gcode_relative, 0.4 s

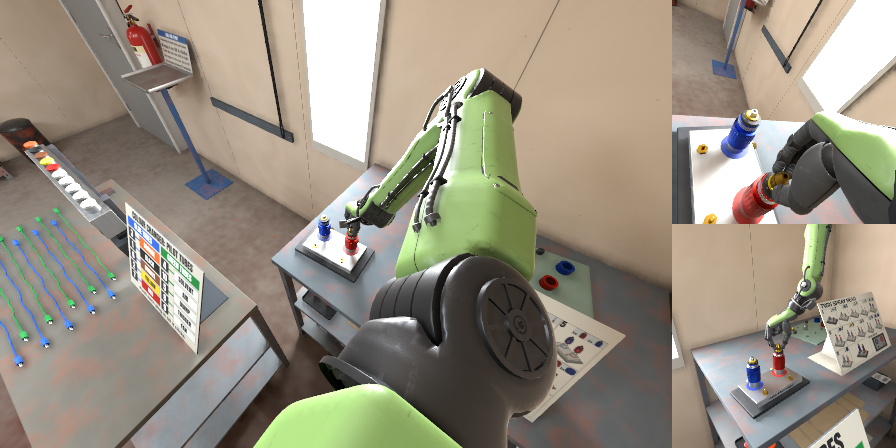R 378 -505 986, 5 2 -100, 77 -64 2, 12, tips 12 31 124, 23 57 125, 7 59 125, -10 43 55. Base. Head -52 50. Camera 97 -61 1630, 40 -51 -77, -79 -61 0

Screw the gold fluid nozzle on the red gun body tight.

G91 G1 X0.0 Y0.0 Z0.0 A0.0 B0.0 C0.0 S19.7
M100 (thumb) -5.3 -29.6 10.3
M100 (index) 2.1 15.9 4.8
M100 (middle) 1.6 18.0 7.3
